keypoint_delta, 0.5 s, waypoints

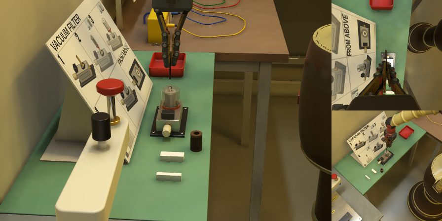R 6 469 1235, -4 100 -2, 100 4 -2, 2. Camera 616, 0 44 90, 100 1 0

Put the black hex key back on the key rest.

R486505499508501488497500502
